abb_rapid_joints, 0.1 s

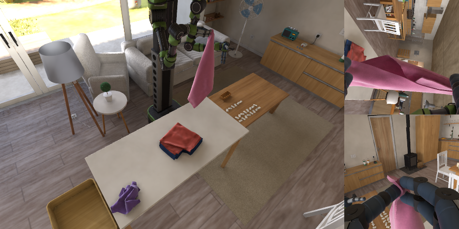R joints 21 43 118 113 -104 78, 553 -150 1622, 56 81 -14, 82 -57 0, 0, tips 0 -9 145, 12 6 146, -12 5 146. L joints 26 -10 120 115 -67 100, 514 185 1320, 67 -72 -18, 12 -13 98, 126, tips 0 75 146, 12 -74 146, -12 -74 146. Torso joints 841. Base. Camera 1316 -1103 2140, -49 45 -75, 62 78 5
T_ROB_R: MoveAbsJ [20.5,43.1,118.3,113.1,-103.8,78.0], vmax, fine, tool0;
T_ROB_R: g_MoveTo 0.0;
T_ROB_R: Set_thumb [0.0,-8.9,145.4];
T_ROB_R: Set_index [11.5,5.7,145.9];
T_ROB_R: Set_middle [-11.5,4.5,145.7];
T_ROB_L: MoveAbsJ [26.3,-10.2,119.7,114.9,-66.7,99.9], vmax, fine, tool0;
T_ROB_L: g_MoveTo 126.1;
T_ROB_L: Set_thumb [0.0,75.1,145.6];
T_ROB_L: Set_index [11.5,-74.1,146.4];
T_ROB_L: Set_middle [-11.5,-73.9,146.4];
Set_torso [840.6];
Set_base [0.0,0.0,0.0];

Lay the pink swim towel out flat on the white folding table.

T_ROB_R: MoveAbsJ [20.5,43.1,118.2,113.1,-103.8,77.9], vmax, fine, tool0;
T_ROB_R: Set_thumb [0.0,6.3,138.2];
T_ROB_R: Set_index [11.5,-5.6,140.9];
T_ROB_R: Set_middle [-11.5,-4.8,141.4];
T_ROB_L: MoveAbsJ [23.7,-8.4,119.2,113.3,-64.7,103.1], vmax, fine, tool0;
T_ROB_L: Set_thumb [0.0,73.1,145.6];
T_ROB_L: Set_index [11.5,-72.1,146.4];
T_ROB_L: Set_middle [-11.5,-71.9,146.4];
Set_base [0.0,0.1,0.0];
